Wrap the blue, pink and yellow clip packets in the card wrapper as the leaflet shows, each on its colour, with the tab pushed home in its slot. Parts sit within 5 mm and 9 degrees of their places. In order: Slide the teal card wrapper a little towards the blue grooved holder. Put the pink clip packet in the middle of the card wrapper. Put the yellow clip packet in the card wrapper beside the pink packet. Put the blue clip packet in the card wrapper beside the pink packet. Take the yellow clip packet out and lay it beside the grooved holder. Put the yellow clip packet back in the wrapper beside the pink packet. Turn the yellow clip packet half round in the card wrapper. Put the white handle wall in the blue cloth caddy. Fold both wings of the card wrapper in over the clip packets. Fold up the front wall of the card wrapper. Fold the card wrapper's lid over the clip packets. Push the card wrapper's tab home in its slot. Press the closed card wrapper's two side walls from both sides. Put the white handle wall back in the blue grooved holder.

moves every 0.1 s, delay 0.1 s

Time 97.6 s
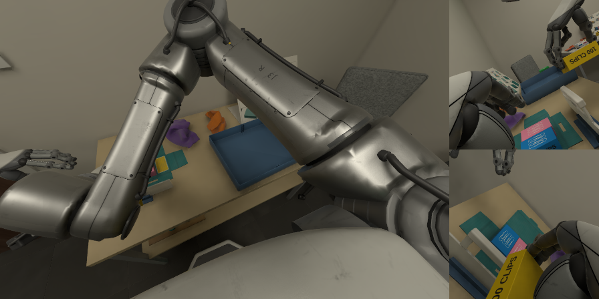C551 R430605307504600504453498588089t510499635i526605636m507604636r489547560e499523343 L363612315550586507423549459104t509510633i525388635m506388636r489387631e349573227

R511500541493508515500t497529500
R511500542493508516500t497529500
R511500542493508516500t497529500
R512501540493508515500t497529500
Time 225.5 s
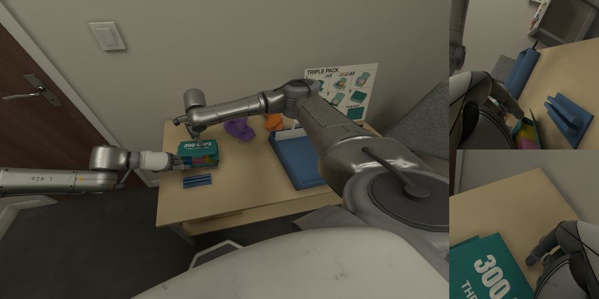C551 R466636379518595474451531582058t510500634i516602635m507547581r489543571e559567360 L454635335536584542407534511050t511495634i516403636m507453580r489456571e359552273

L513513507
R501499499500500500500t500501500 L507507508500501500500
R501499499
hold
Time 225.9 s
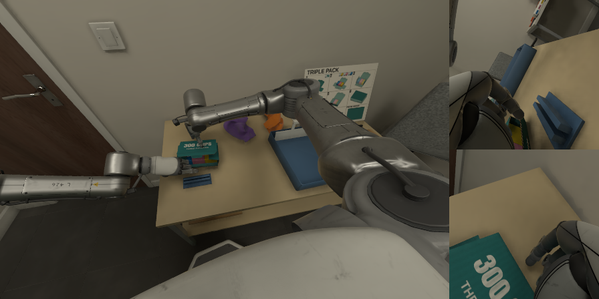C551 R466636378518595474451532581059t510500634i516602635m507547581r489543571e559567360 L459640337536584541407534511050t511495634i516403636m507453580r489456571e362556276

hold
L501499499
hold
R501500499
R502500500t500501501
hold
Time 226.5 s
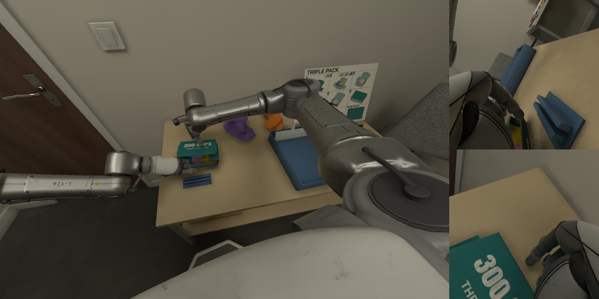C551 R466636378518595474451532581058t510500634i516602635m507547581r489543571e559567360 L459640337536584541407534511050t511495634i516403636m507453580r489456571e362556276

R501500499
Rt500501500
hold
hold
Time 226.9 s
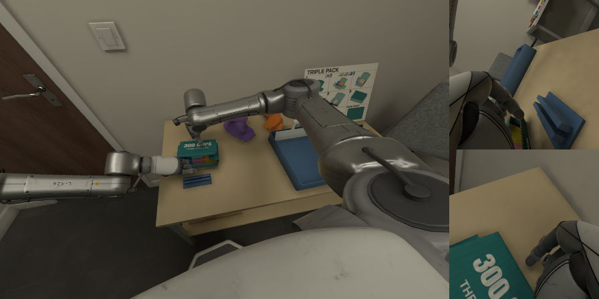C551 R466636378518595474451532581058t510500634i516602635m507547581r489543571e559567360 L459640337536584541407534511050t511495634i516403636m507453580r489456571e362556276

R501499495500499500500 L499500500501502500500
R501499491500498500500 L498500500501503500500
R501500489 L499500501501504500500
R501500489501500501500t500500499 L500500502501504500500
R502500489 L499500504501505500500
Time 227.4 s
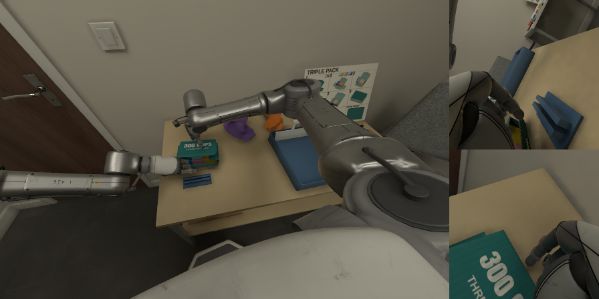C551 R466636375519595474450532580058t510501634i516602635m507547581r489543571e560567360 L458640337538583541407535516050t511495634i516403636m507453580r489456571e363553279

R502500488 L499500504501505500500
R501500488501500500500t500499500 L499499504501505500500
R501499488e500499500 L499499504500505500500
R501500488502500502500i502498501 L499499504501505500500
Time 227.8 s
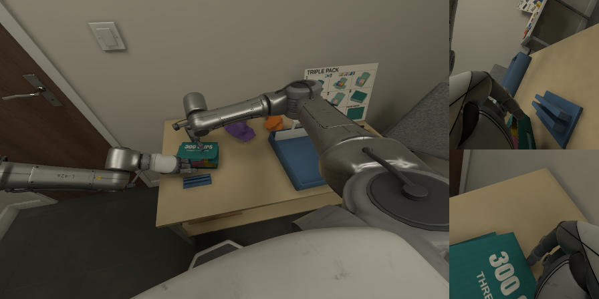C551 R466635371518595475450530581059t510501633i515604634m507547581r489543571e561567359 L457640339541583539409535522050t511494634i516403636m507453580r489456571e366549283

R501501490503500502500 L500499503501505500500
R501501493502500502500i502496502 L500499502
Ri502495502
Ri502494501
